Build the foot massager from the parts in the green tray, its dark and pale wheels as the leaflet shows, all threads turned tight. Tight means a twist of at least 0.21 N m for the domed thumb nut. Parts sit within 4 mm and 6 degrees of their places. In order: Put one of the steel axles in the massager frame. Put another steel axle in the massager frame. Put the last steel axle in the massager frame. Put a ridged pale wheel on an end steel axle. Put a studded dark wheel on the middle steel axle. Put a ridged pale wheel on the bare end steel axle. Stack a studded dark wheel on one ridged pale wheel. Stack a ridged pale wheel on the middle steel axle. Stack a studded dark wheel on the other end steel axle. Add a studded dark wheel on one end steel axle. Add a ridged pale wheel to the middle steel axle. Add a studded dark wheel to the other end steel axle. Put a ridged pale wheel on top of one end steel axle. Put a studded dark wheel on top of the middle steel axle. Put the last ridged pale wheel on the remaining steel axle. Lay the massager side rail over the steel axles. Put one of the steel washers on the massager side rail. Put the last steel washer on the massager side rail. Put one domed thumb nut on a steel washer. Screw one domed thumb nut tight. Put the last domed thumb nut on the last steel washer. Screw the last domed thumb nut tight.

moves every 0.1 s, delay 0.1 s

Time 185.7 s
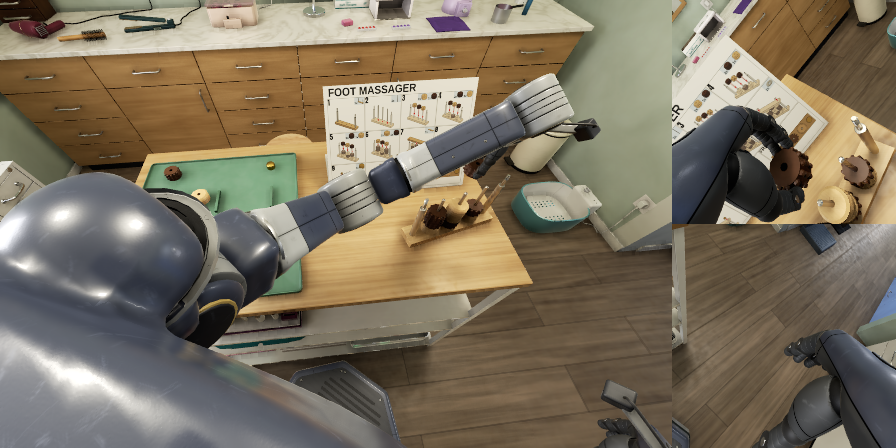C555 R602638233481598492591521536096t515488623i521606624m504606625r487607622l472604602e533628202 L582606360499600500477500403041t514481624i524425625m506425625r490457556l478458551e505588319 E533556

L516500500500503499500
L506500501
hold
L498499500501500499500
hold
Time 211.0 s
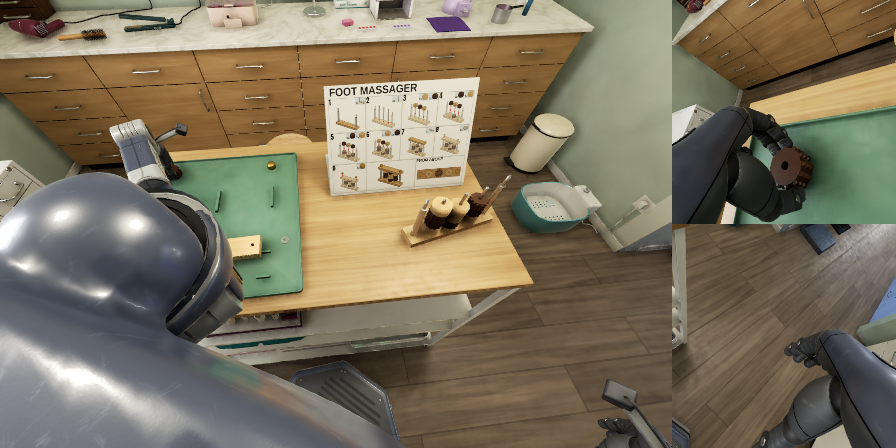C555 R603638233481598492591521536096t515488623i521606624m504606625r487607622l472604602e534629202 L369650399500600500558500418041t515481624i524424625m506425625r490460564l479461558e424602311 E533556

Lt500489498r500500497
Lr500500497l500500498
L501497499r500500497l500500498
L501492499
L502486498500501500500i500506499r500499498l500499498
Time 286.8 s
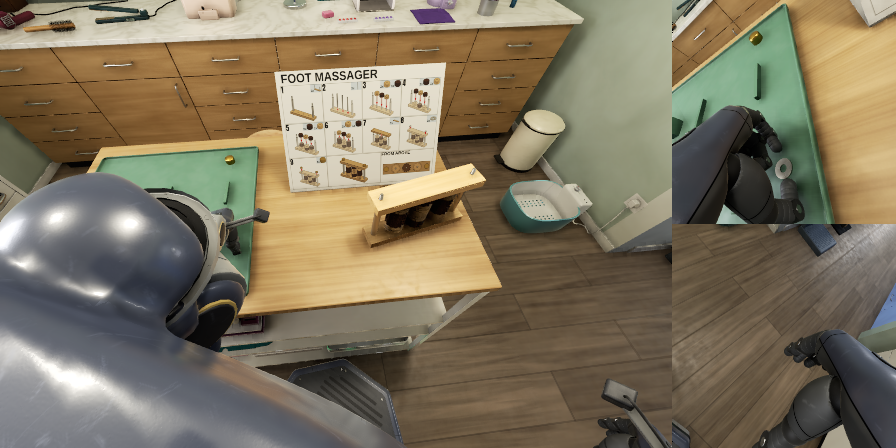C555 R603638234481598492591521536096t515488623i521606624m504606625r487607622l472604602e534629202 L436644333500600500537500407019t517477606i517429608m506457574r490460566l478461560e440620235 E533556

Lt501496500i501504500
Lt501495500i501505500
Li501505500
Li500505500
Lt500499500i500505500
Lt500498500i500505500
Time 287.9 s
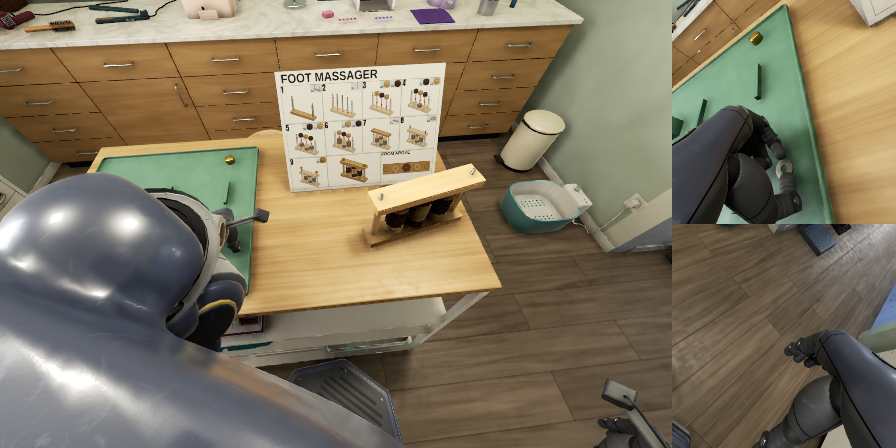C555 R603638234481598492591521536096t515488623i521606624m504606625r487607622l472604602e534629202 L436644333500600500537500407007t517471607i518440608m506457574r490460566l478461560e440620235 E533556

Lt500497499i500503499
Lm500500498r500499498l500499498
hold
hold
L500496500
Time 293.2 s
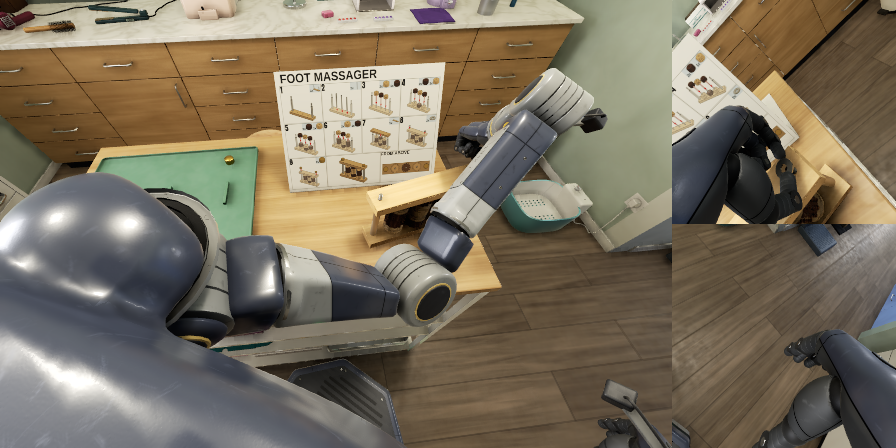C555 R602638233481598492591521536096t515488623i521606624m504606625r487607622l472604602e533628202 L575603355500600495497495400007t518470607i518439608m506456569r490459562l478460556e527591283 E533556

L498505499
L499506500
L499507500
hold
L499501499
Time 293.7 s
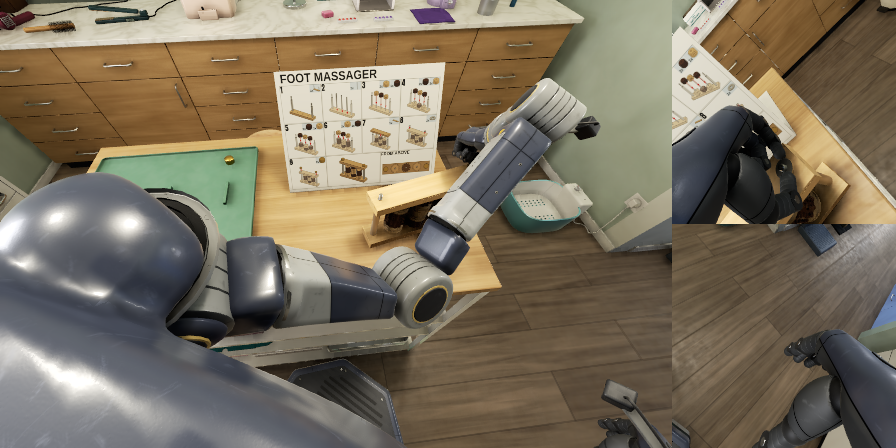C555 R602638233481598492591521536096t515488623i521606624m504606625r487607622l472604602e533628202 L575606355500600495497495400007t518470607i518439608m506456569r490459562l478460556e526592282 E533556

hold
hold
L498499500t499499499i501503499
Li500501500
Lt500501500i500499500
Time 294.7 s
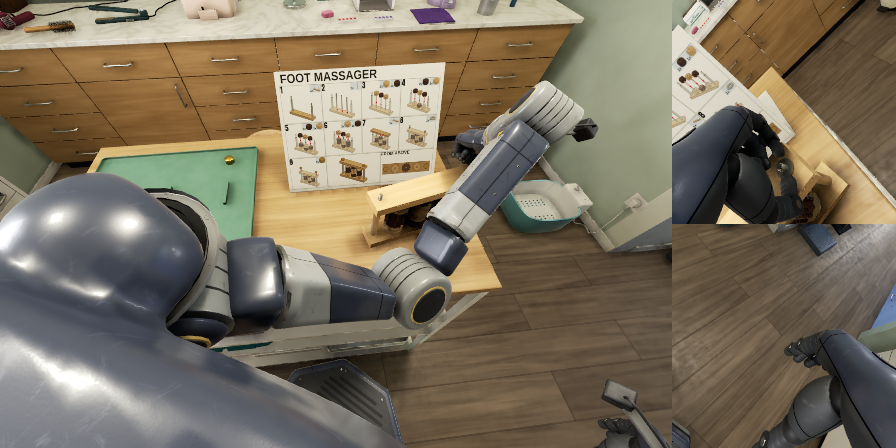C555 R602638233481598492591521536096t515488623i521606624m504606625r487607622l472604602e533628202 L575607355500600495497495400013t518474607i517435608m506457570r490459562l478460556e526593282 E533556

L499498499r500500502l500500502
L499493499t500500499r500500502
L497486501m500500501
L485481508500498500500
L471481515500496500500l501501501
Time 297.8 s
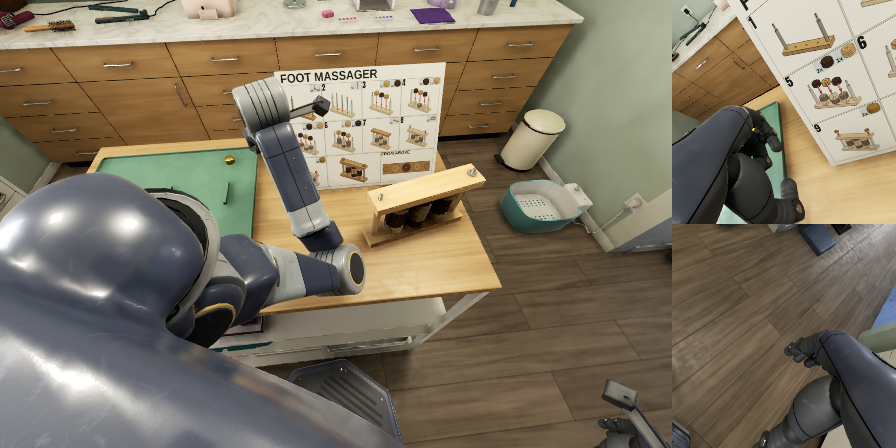C555 R602638233481598492591521536096t515488623i521606624m504606625r487607622l472604602e534629202 L466607365500600499537499407018t517477606i517429608m506457574r490459566l479461559e499613298 E533556

L501499499
hold
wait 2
L499500499
L496500499501499500500
L492500500501498501500
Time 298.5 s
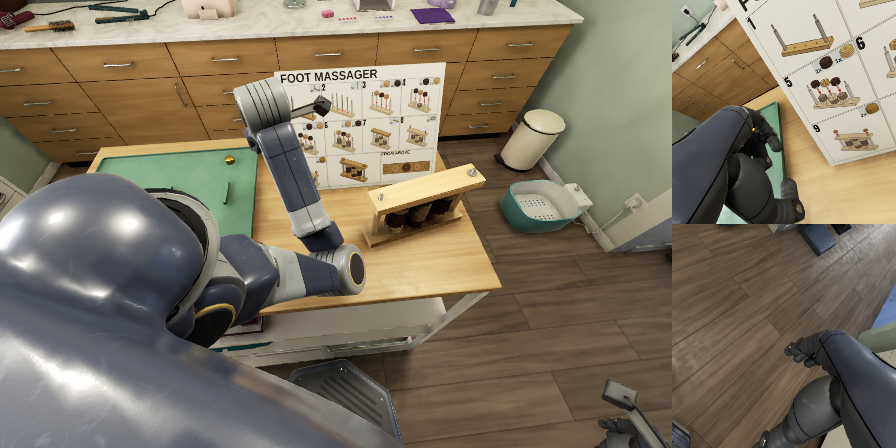C555 R602638233481598492591521536096t515488623i521606624m504606625r487607622l472604602e534629202 L466607365500600499537499407018t517477606i517429608m506457574r490459566l479461559e500613298 E533556

L486500500501497501500
L481500500502496502500e490504503
L475500499502495502500e484507504
L470501498502494502500e481508504
L466501497502494503500e479508503
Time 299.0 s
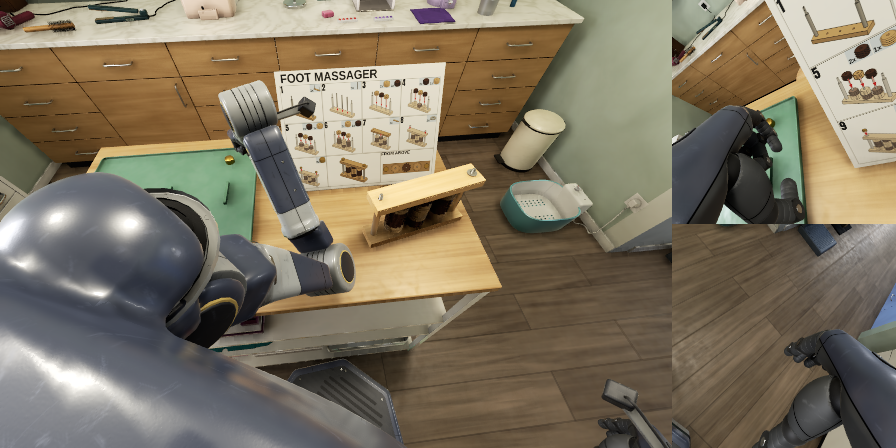C555 R602638233481598492591521536096t515488623i521606624m504606625r487607622l472604602e533629202 L455608365497600502544503410018t517477606i517429608m506457574r490459566l479461559e495615299 E533556

L463502495502493504500e477509502
L460503492502492504500e474510500
L457503488502491504500e472511498
L455504485502491504500e472510495
L455505482501491503500e472510491
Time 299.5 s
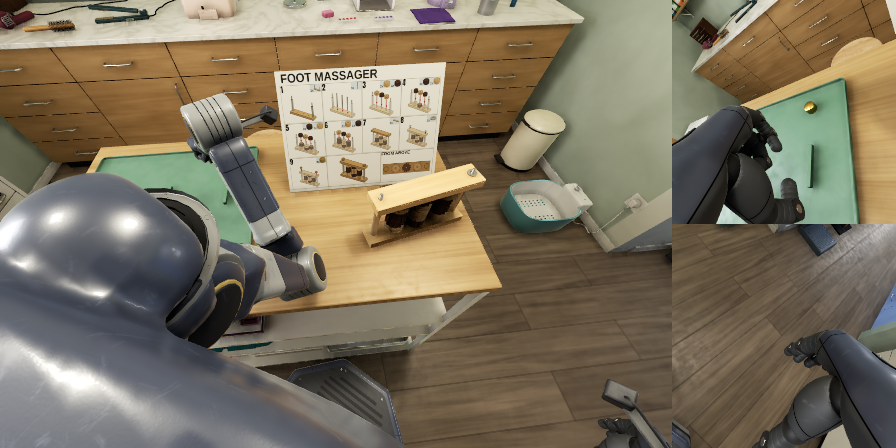C555 R603637233481598492591521536096t515488623i521606624m504606625r487607622l472604602e534628202 L433609361489599505556510418018t517477606i517429608m506457574r490459566l479461559e482620299 E533556

L455506478500490503500e472510488
L456508474500490503500e474511484
L459509470500490503500e476511481
L462510467500490502500e479510478
L464511465499490501500e483508476
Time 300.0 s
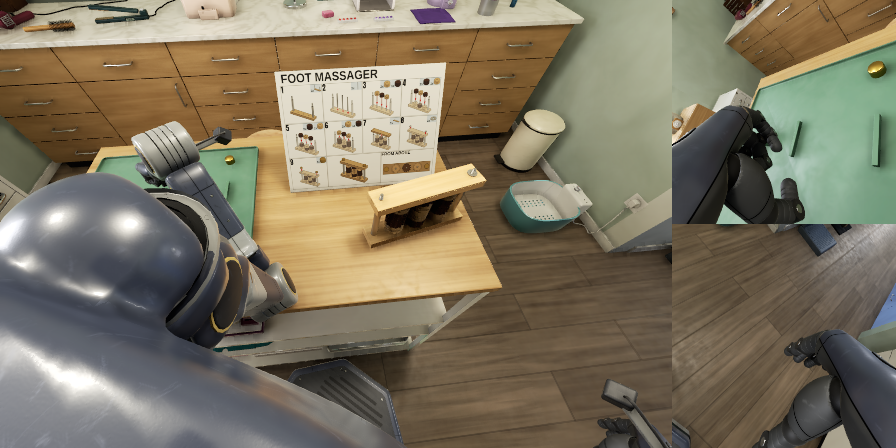C555 R603638233481598492591521536096t515488623i521606624m504606625r487607622l472604602e534628202 L409614347483599502570513430018t517477606i517429608m506457574r490459566l479461559e467626292 E533556

L468512463499490501500e487507475
L473513461499491500500e491507474
L477514461499491499500e495505474
L482514461499491498500e499503475
L486514462500491497500e503503477
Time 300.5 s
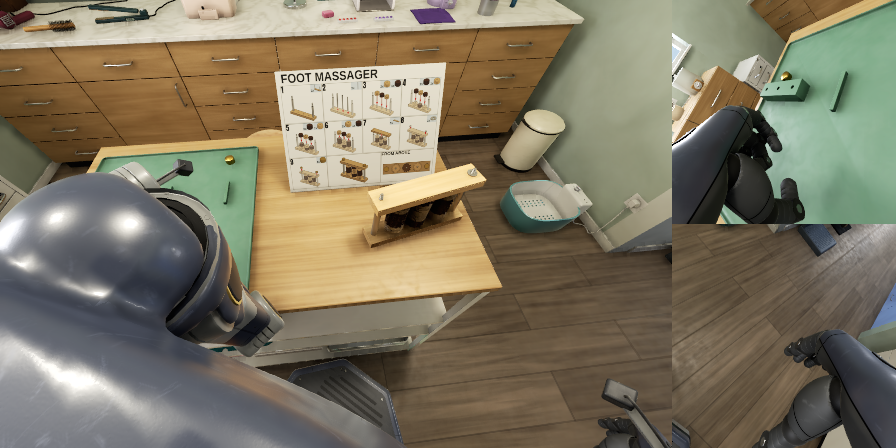C555 R603638234481598492591521536096t515488623i521606624m504606625r487607622l472604602e534629202 L393622327484599497582511444018t517477606i517429608m506457574r490459566l479461559e460630279 E533556

L490513464500491497500e506502479
L494513466500492497500e509501481
L497513469501492496500e511500483
L499512472501492496500e511500486
L500510475501493496500
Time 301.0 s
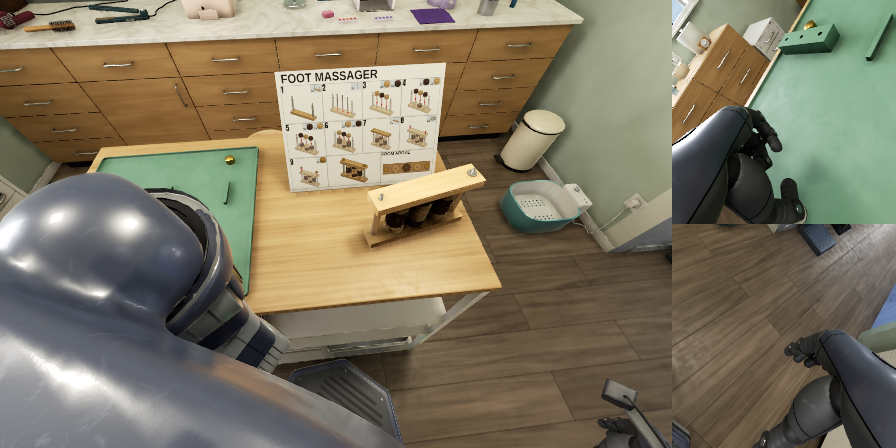C555 R603638234481598492591521536096t515488623i521606624m504606625r487607622l472604602e534629202 L390629308492600496591506458018t517477606i517429608m506457574r490459566l479461559e464631267 E533556

L502509478502494496500
L503508481502495497500
L503507485501495498500
L503505488501496498500
L502503491501497498500
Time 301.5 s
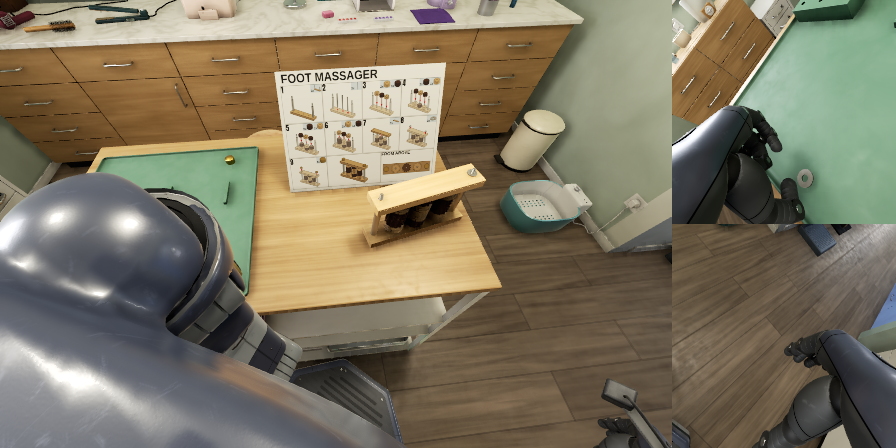C555 R603638234481598492591521536096t515488623i521606624m504606625r487607622l472604602e534629202 L391634298498600499595501468018t517477606i517429608m506457574r490459566l479461559e471630262 E533556

L501503494501498498500
L501502496e504500502
hold
hold
hold
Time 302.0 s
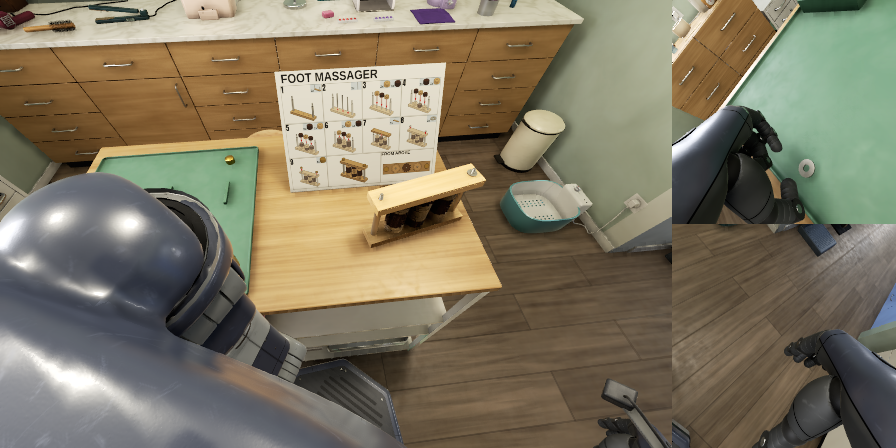C555 R603638234481598492591521536096t515488623i521606624m504606625r487607622l472604602e534629202 L392635296500600500595500470018t517477606i517429608m506457574r490459566l479461559e473630262 E533556

hold
L500504502
L500509504
L501514504
L501517505
L500515503
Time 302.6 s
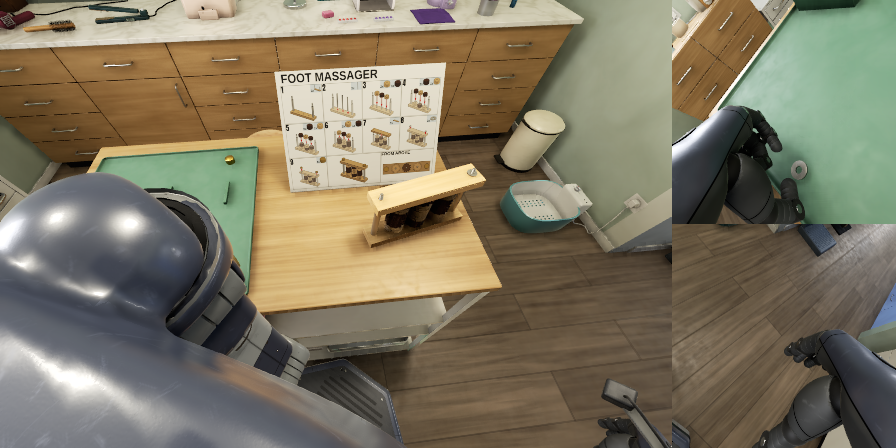C555 R603638234481598492591521536096t515488623i521606624m504606625r487607622l472604602e534629202 L392638297500600500595500470018t517477606i517429608m506457574r490459566l479461559e475630260 E533556

L500511500
L500506500
hold
hold
hold
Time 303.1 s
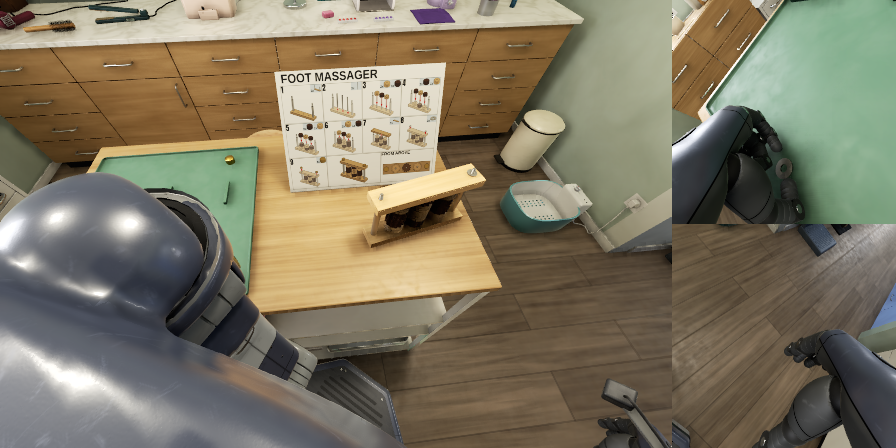C555 R603638234481598492591521536096t515488623i521606624m504606625r487607622l472604602e534629202 L392644298500600500595500470018t517477606i517429608m506457574r490459566l479461559e478629258 E533556

L499500499
hold
L500500499t500495500i500505500
hold
Li500505500
Li501505500
Li501505500
Lt501498500i501505500
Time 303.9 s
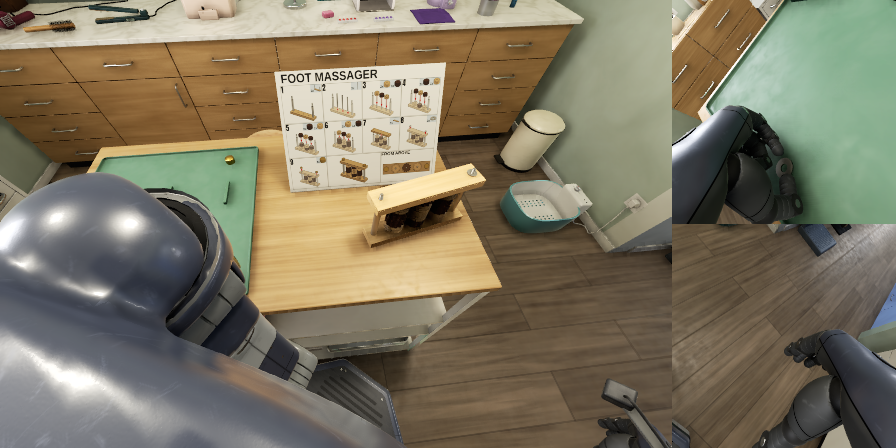C555 R603638234481598492591521536096t515488623i521606624m504606625r487607622l472604602e534629202 L392644298500600500595500470011t517472606i517434608m506457574r490459566l479461559e478629258 E533556

Lt500497500i500505500
Lt500496500i500505500
Lt500500499i500501499
Lt500499499i500502498m500500498r500500498l500500499
Lm500500497r500500497l500500498
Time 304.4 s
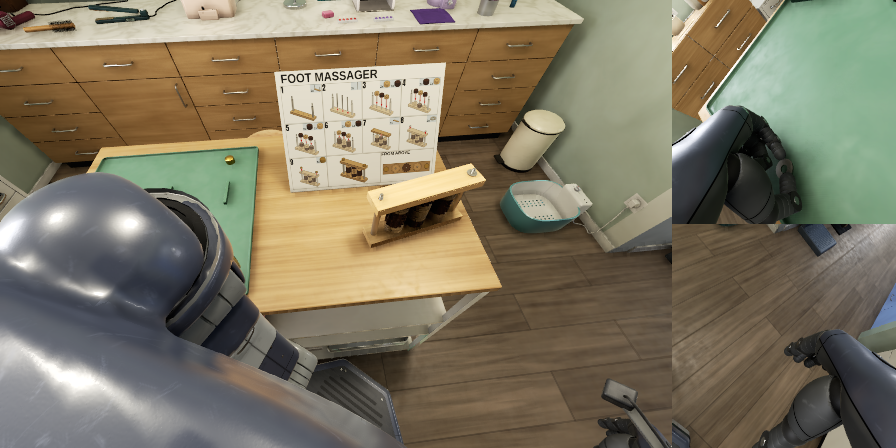C555 R603638234481598492591521536096t515488623i521606624m504606625r487607622l472604602e534629202 L392644298500600500595500470007t517471607i518439609m506457574r490459566l479461559e478629258 E533556

Lt500497499i500503499m500500497
Lm500500497r500500498l500499498
hold
hold
L500496500
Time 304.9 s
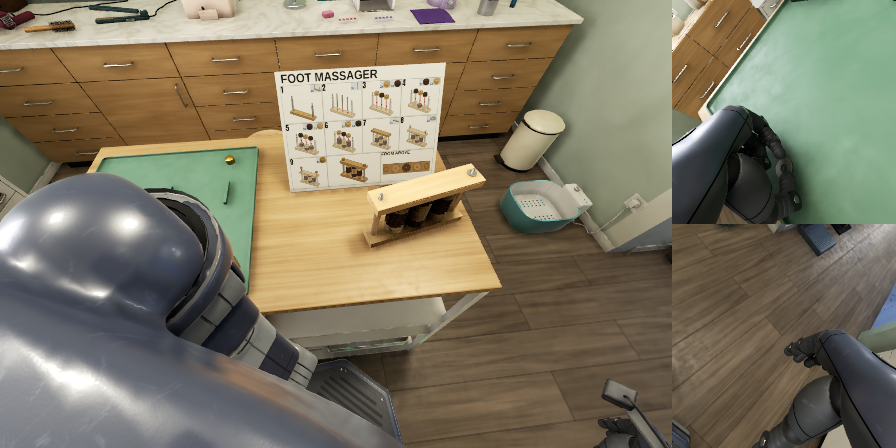C555 R603638234481598492591521536096t515488623i521606624m504606625r487607622l472604602e534629202 L392644298500600500595500470007t518470607i518439609m506457570r490459562l478460557e478629258 E533556

L499492500
L499489502500501500500
L500487506500504500500
L500484514500509500500
L500481521500513500500
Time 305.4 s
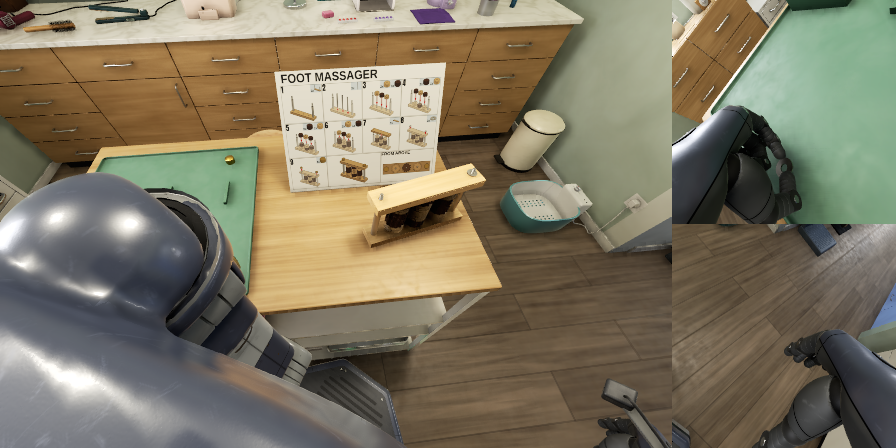C555 R603638234481598492591521536096t515488623i521606624m504606625r487607622l472604602e534629202 L392639300500600500595500468007t518470607i518439609m506457570r490459562l478460556e474630260 E533556

L502478526500516500500
L504477529500518500500
L506477530500518500500
L508478529500518500500
L510479529501518499500
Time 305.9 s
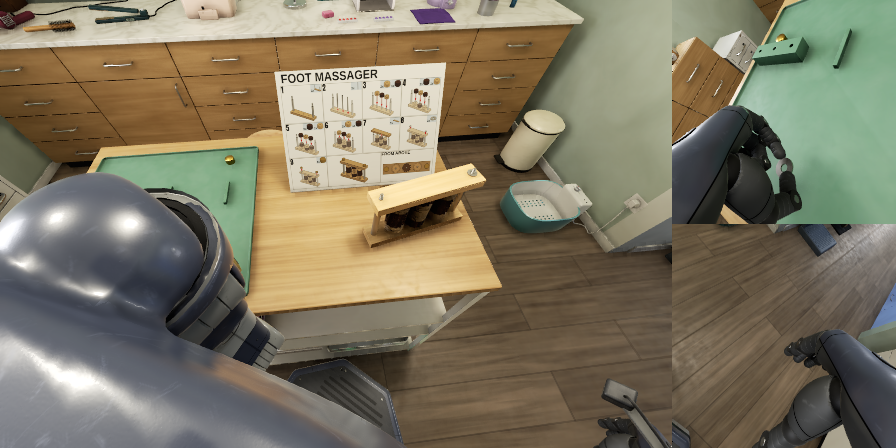C555 R603638234481598492591521536096t515488623i521606624m504606625r487607622l472604602e534629202 L394628314500600499580500441007t518470607i518439609m506457570r490459562l478460556e460631270 E533556

L512480529501518499500
L514480529500518500500
L516480528500518500500
L519481527501518500500
L522482525501518500500
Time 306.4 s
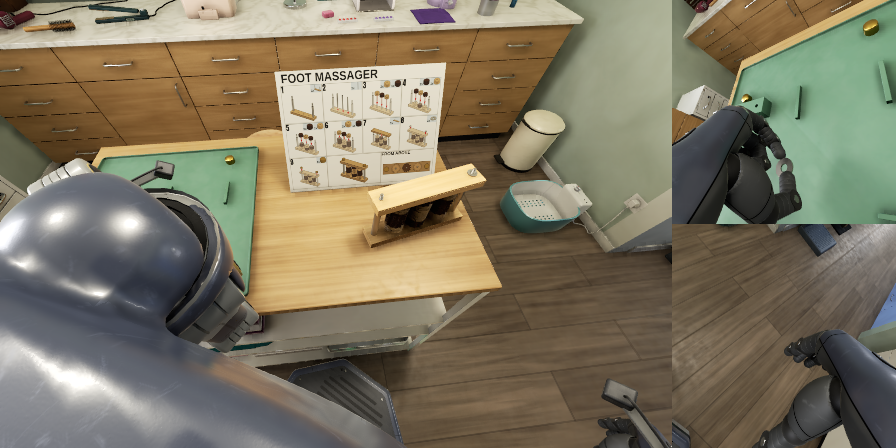C555 R603638234481598492591521536096t515488623i521606624m504606625r487607622l472604602e534629202 L400617329500600499558500418007t518470607i518439609m506457570r490459562l478460556e447628281 E533556

L523483524500518499500
L525484522500518499500
L527485520501517500500e488492513
L530486518501517500500e481492504
L532487515500518500500e476490500
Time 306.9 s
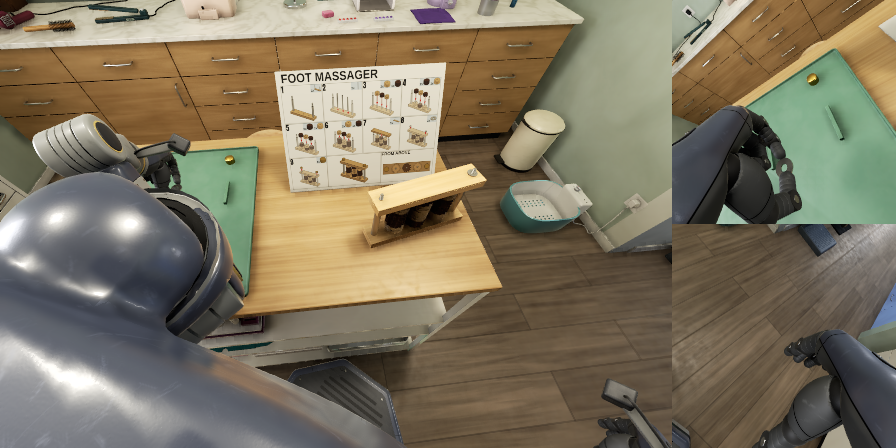C555 R603637234481598492591521536096t515488623i521606624m504606625r487607622l472604602e534629202 L415607345499600500523500403007t518470607i518439609m506457570r490459562l478460556e440623290 E533556

L533488513500518499500e479490502
L534489511501518499500e485490505
L535490510501518499500e489491508
L536490508500518499500e492491510
L537491506500518500500e491490510
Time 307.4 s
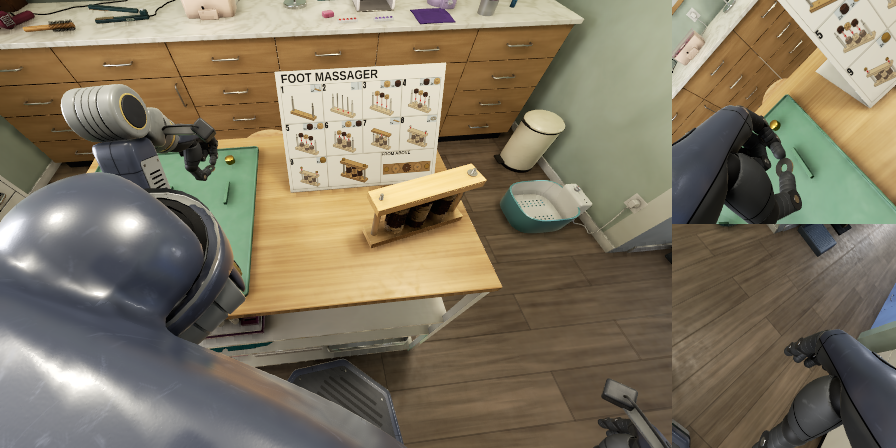C555 R603638234481598492591521536096t515488623i521606624m504606625r487607622l472604602e534629202 L434601353499600500488500401007t518470607i518439609m506457570r490459562l478460556e430618293 E533556

L540491504501517500500e486488507
L543491501501516499500e482486507
L547492497500514499500e482483508
L550493495500513499500e483480511
L552494492501513499500e484478513
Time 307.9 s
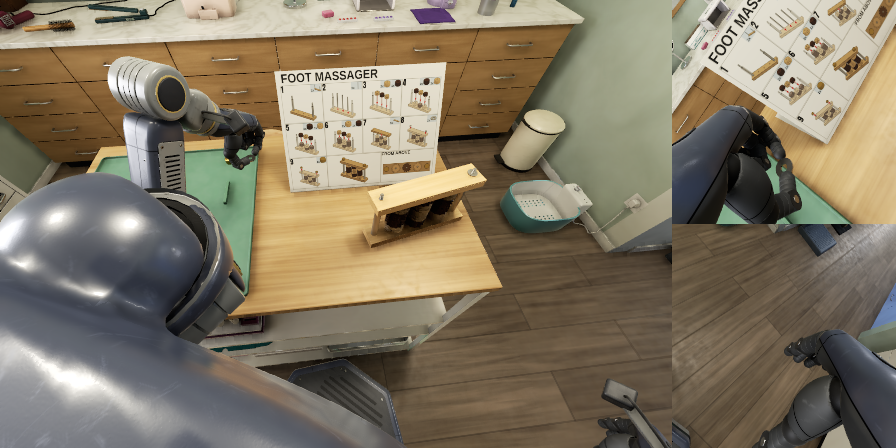C555 R603637234481598492591521536096t515488623i521606624m504606625r487607622l472604602e534628202 L454597355499600500460499408007t518470607i518439609m506457570r490459562l478460556e421609298 E533556

L552495490501513499500e486475517
L551496488500512499500e490473520
L551497486500512499500e502479524
L551498485500513499500e515489527
L551499484500513499500e522493528
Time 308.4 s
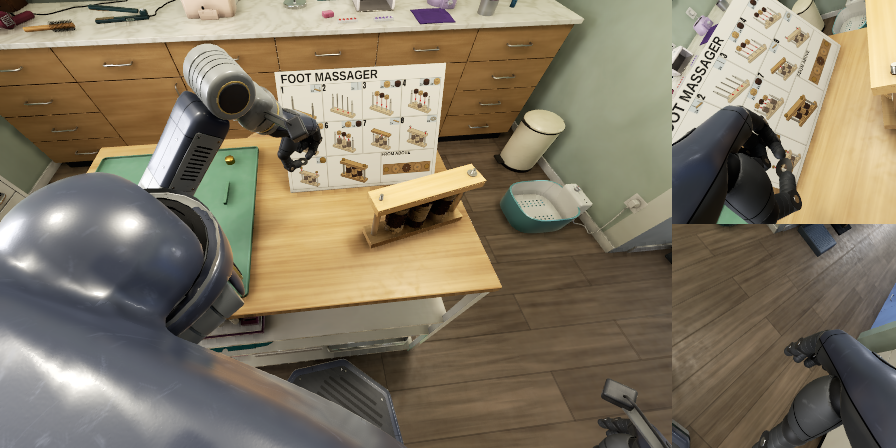C555 R603638234481598492591521536096t515488623i521606624m504606625r487607622l472604602e534629202 L486595350499600500437499423007t518470607i518439609m506457570r490459562l478460556e416596309 E533556

L551501484501513499500e525494526
L550503484501513499500e528495523
L545507485500512499500e527498518
L539510486500510499500
L528509489500507499500
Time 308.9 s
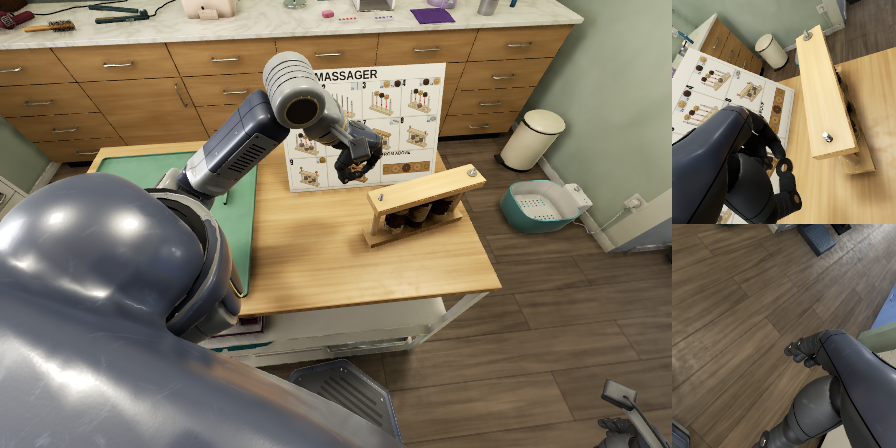C555 R603638233481598492591521536096t515488623i521606624m504606625r487607622l472604602e534629202 L511597342499600500421499439007t518470607i518439609m506457570r490459562l478460556e430593323 E533556

L516506493500505499500
L506503497
L501501498
hold
hold
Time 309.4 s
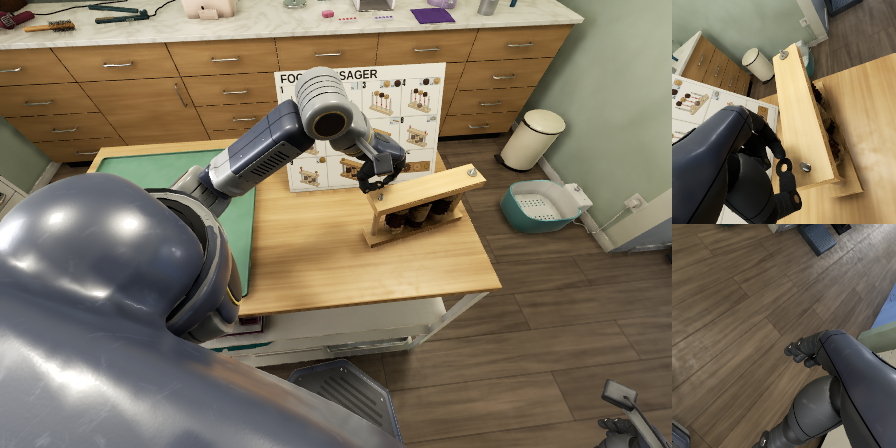C555 R603638233481598492591521536096t515488623i521606624m504606625r487607622l472604602e534628202 L522600339500600500415500447007t518470607i518439609m506457570r490459562l478460556e436594325 E533556

L502501495
L504503491501500500500
L503504491
L502504494501500499500
L501504496
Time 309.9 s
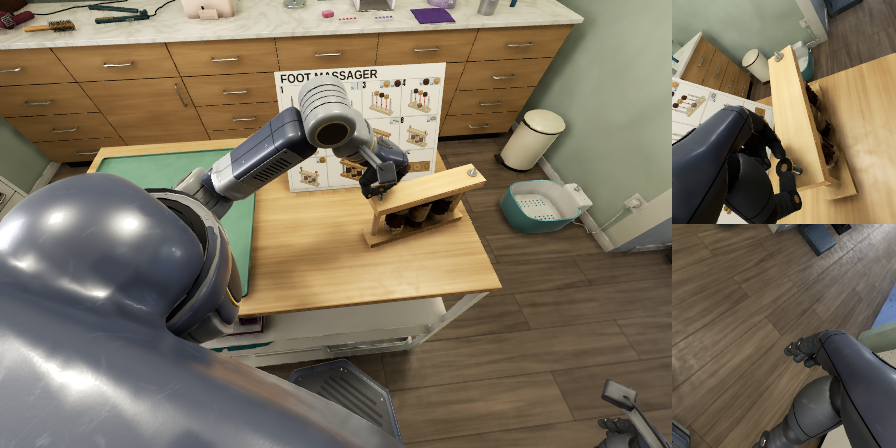C555 R603638233481598492591521536096t515488623i521606624m504606625r487607622l472604602e533628202 L523602336500600501415500447007t518470607i518439609m506457570r490459562l478460556e436595325 E533556

L500504498500500500500
L500505499
L500505499
L499506499
L499507499
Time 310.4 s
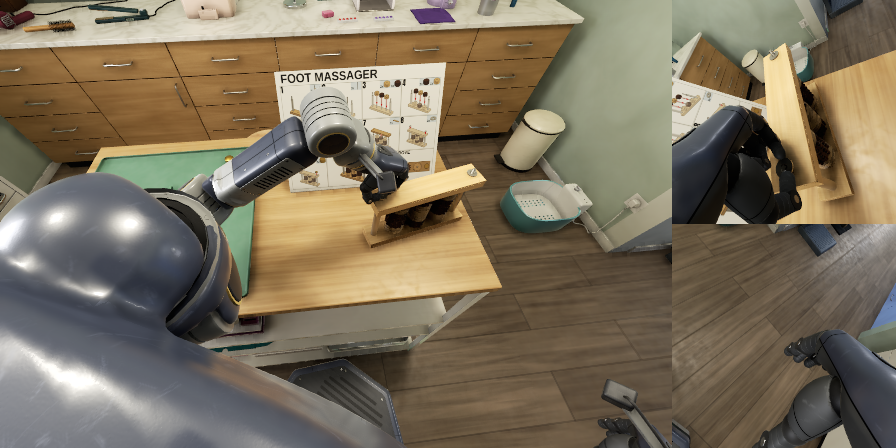C555 R603638233481598492591521536096t515488623i521606624m504606625r487607622l472604602e534628202 L523605335501600501415501447007t518470607i518439609m506457570r490459562l478460556e436597323 E533556

L500504499
L500501499
hold
hold
Lt499499499
Lt500499500i500501500
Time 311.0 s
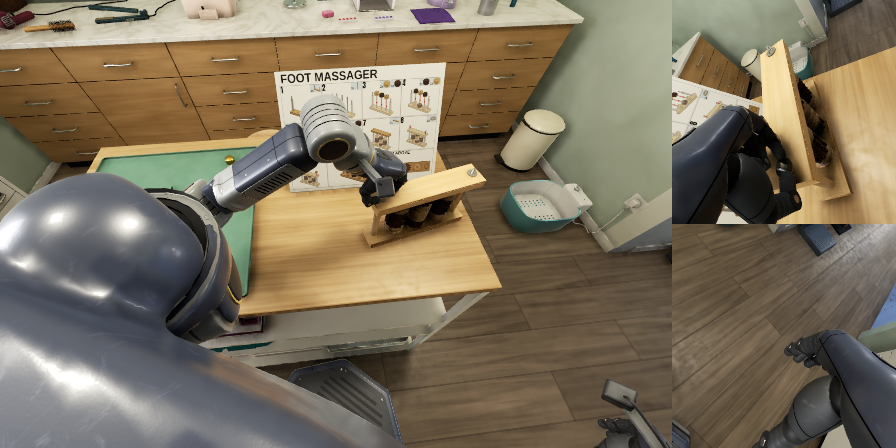C555 R603638233481598492591521536096t515488623i521606624m504606625r487607622l472604602e534628202 L523607335501600501415501447007t518470607i518439609m506457570r490459562l478460556e436599321 E533556

Lt500501500i500499500
Lt500503500i500498500
Lt500504501i500496500
Lt500507501i499492499m500500502r500500501l500500501
Lt499504500m500500503r500500502l500500502
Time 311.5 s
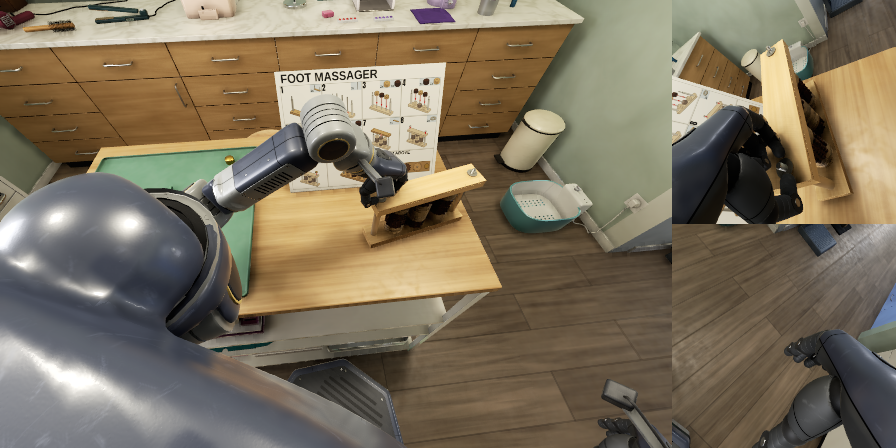C555 R603638233481598492591521536096t515488623i521606624m504606625r487607622l472604602e534629202 L523607335501600501415501447011t517473607i518436609m506457570r490459562l478460556e436599321 E533556

Lm500500504l500501502
Lt500500499i500499500r500500502l501501502
Lr500500502
L500498499
L500493499
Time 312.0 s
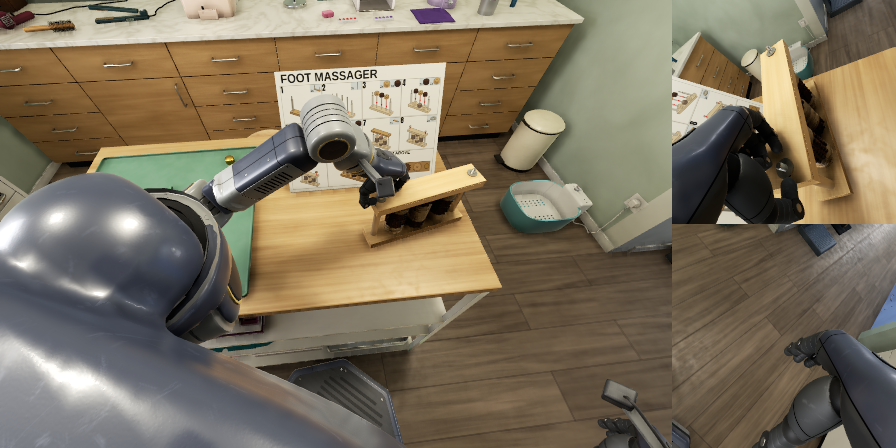C555 R603638233481598492591521536096t515488623i521606624m504606625r487607622l472604602e534629202 L523607335501600501415501447017t517476607i517430608m506457574r490459565l479461559e436599321 E533556

L498487500
L488481507500498500500e494488506
L477478515500496500500e485486502
L465485521500495500500e477494492
L457495523500494500500t500501500i500499500e473504481
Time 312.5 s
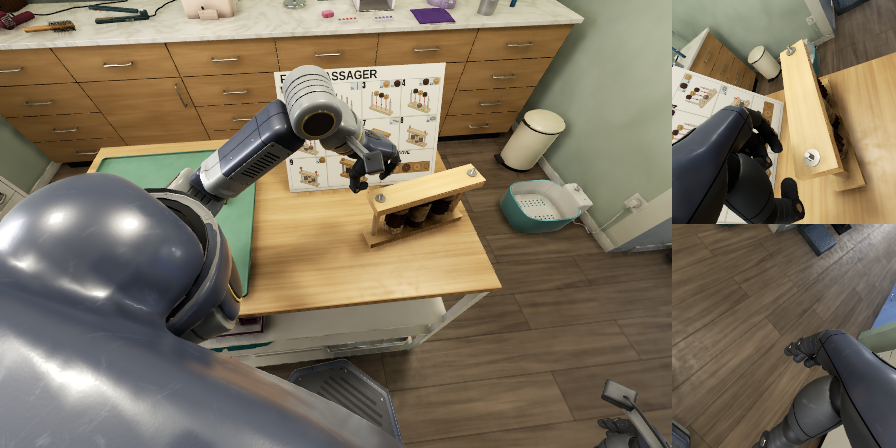C555 R602638233481598492591521536096t515488623i521606624m504606625r487607622l472604602e533629202 L516598340501600501417501444017t517476607i517430608m506457574r490459566l479461559e433594324 E533556

L454502523500494500500e473509475
L454505522500494500500e476510472
L454507521500494501500e479510472
L454509520500494501500e482509473
L454510520500494500500e485508474
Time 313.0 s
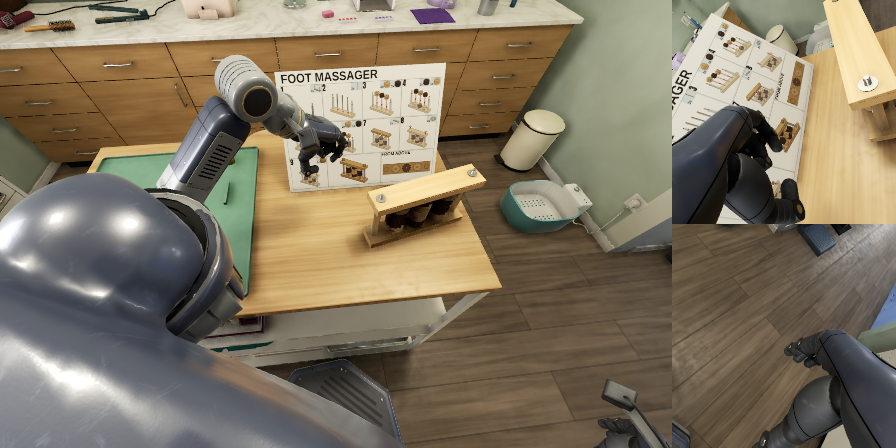C555 R603638233481598492591521536096t515488623i521606624m504606625r487607622l472604602e534629202 L493600352501600501424501435019t517477607i517429608m506457574r490459566l479461559e419598310 E533556

L454510521500494500500i500499500
L454510521500494501500
L455510521500494501500t500501500
L456511522500494500500
L457512523500494500500e493499490
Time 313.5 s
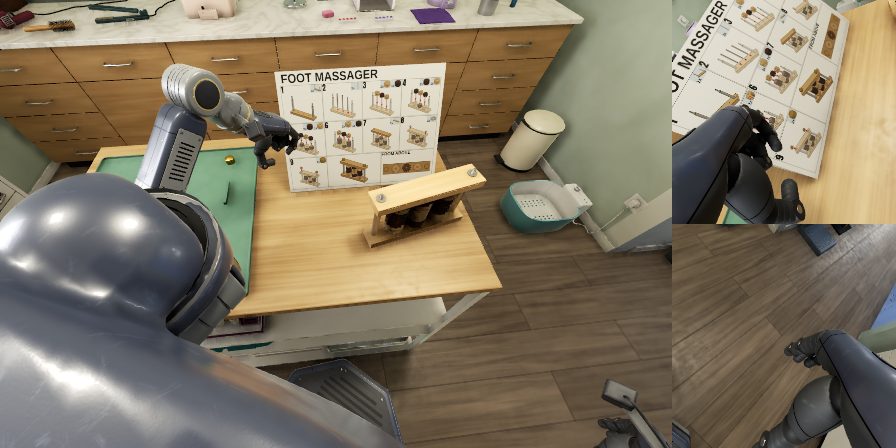C555 R603638233481598492591521536096t515488623i521606624m504606625r487607622l472604602e534629202 L465607366501600500433501426020t517478607i517428608m506457574r490459566l479461559e413602297 E533556

L458513524501494501500e494497494
L459514526501494501500t499501500i499499500e496497498
L461515528500494500500e497496502
L462516529500494501500e498494505
L463516530501494501500e499493508
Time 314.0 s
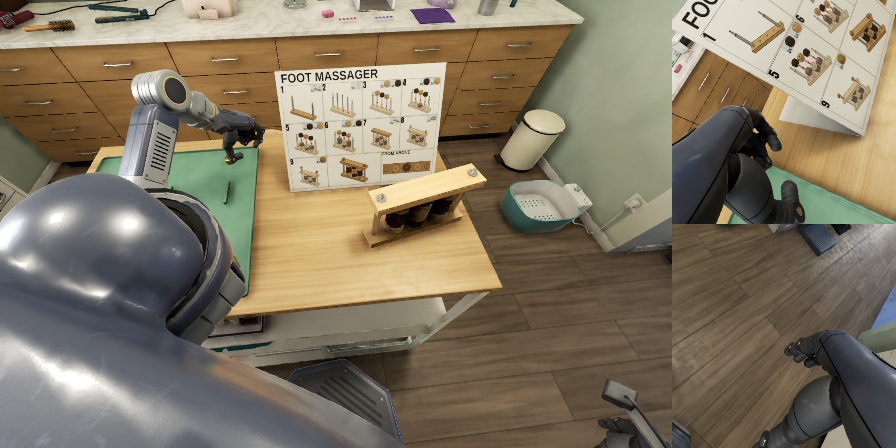C555 R603637234481598492591521536096t515488623i521606624m504606625r487607622l472604602e534629202 L442615381501600500441500419021t516479607i516428608m506457574r490459566l479461559e410601295 E533556

L465517530501494500500e500493511
L466519531501493500500e502492514
L467521531501494501500t500501500i500499500e503490516
L470522528501494501500
L475521523501495501500
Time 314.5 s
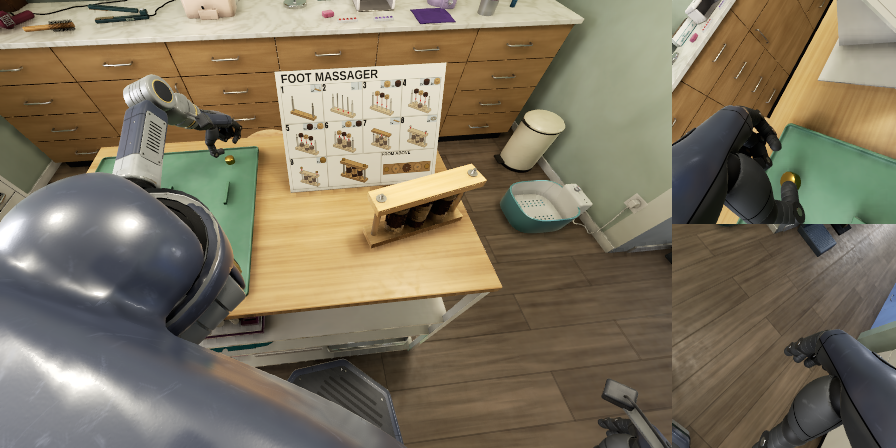C555 R603637234481598492591521536096t515488623i521606624m504606625r487607622l472604602e534629202 L424625397500600500450500413022t516479607i516427608m506457574r490459566l479461559e411596302 E533556

L484516516501496501500
L491510509
L497503504
hold
L501499499
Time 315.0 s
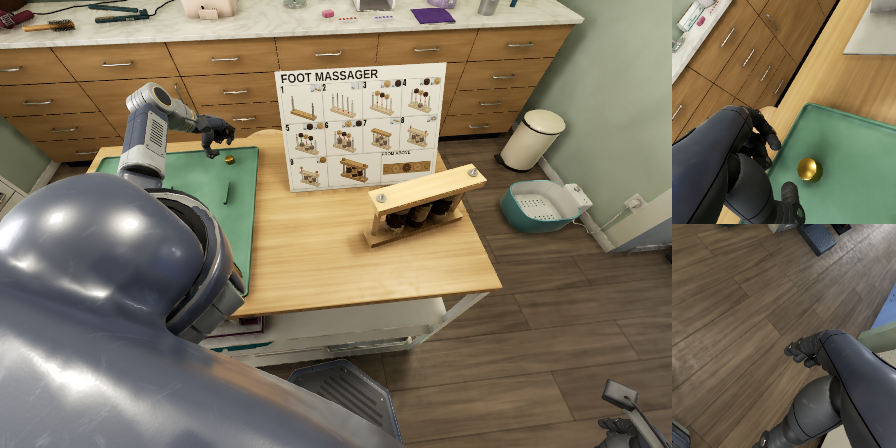C555 R603637233481598492591521536096t515488623i521606624m504606625r487607622l472604602e534629202 L415634405500600500455500410023t516480607i516427608m506457574r490459566l479461559e413593308 E533556

hold
hold
hold
L501498498
hold
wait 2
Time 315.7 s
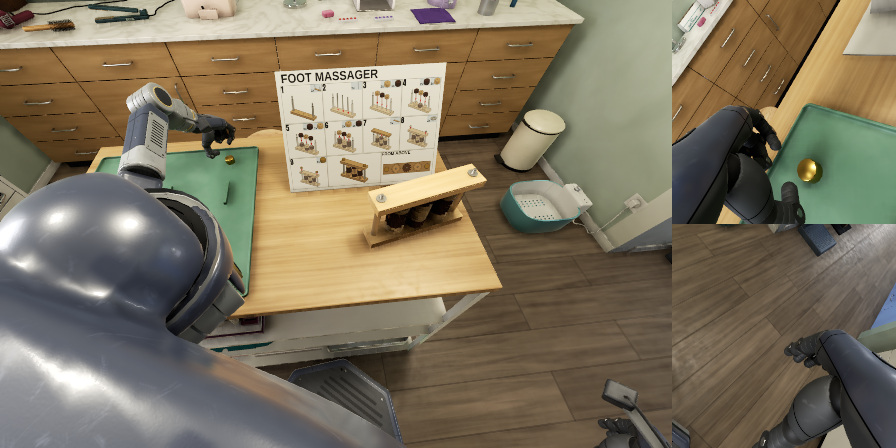C555 R603637233481598492591521536096t515488623i521606624m504606625r487607622l472604602e534629202 L415633405500600500455500410023t516480607i516427608m506457574r490459566l479461559e413594308 E533556

L503503497t500499500
L505508495i500501500
L504514494t500497499i500504499m500500499r500500499
L503518495t500499500i500501500m500500501r500500501
L502516497t500497499i500503499m499500500r499500500
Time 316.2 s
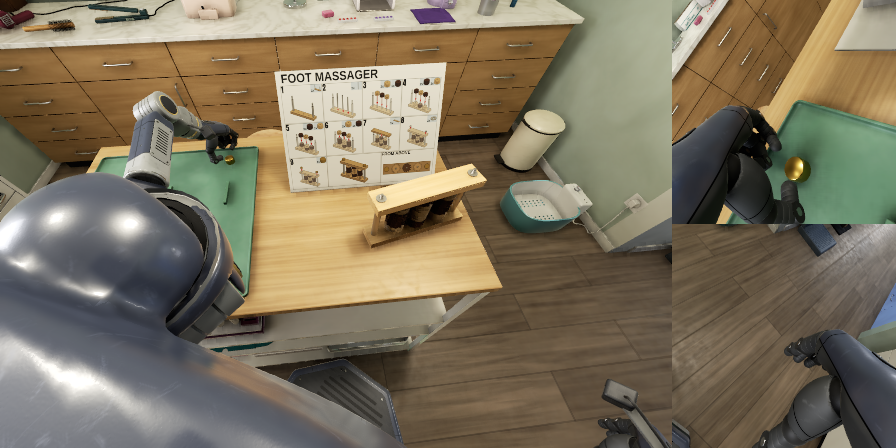C555 R603638233481598492591521536096t515488623i521606624m504606625r487607622l472604602e534629202 L417639403500600500455500410020t516478606i517429608m506457573r490459565l479461559e414596306 E533556

L501512498t501500500i500499500m500500501r500500501
L500506499
Li500499500
hold
Lt500496500i501504500
Lt500491500i501508500
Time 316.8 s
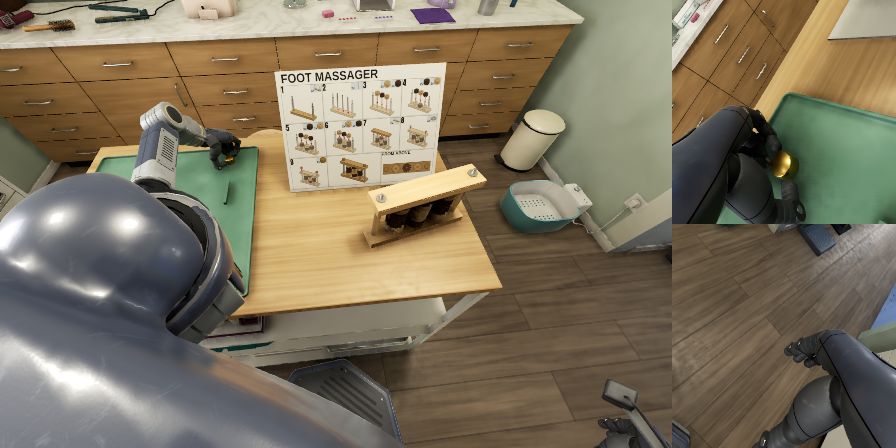C555 R603637233481598492591521536096t515488623i521606624m504606625r487607622l472604602e534629202 L417643403500600500455500410020t517478606i517429607m506457574r490460566l479461559e415599305 E533556

Lt499498500i500502500m500500499r500500499
Lt499500500i500502500m499500500r499500500
Lt500502499i500502499
Lt501498499i501505498m500500498r500500498l500500498
Lt501495498i501507497m501500497r500500497
Lm501500497l501500497
